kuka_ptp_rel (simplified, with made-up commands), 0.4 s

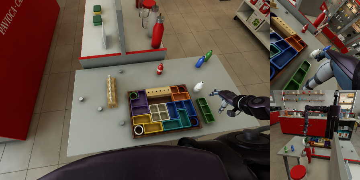R joints 29 99 -87 108 147 10 -57, 295 -450 123, 0 0 -100, 100 0 0, 80, tips 13 -6 105, 20 86 105, 5 86 105, -8 34 56, -18 33 50. Torso joints 846. Base. Camera 114 -14 699, 48 -7 -88, -15 -99 0

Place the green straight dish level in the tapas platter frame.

PTP_REL {A1 4.80, A2 -6.44, A3 -8.31, A4 -6.52, A5 -14.08, A6 2.06, A7 13.12}
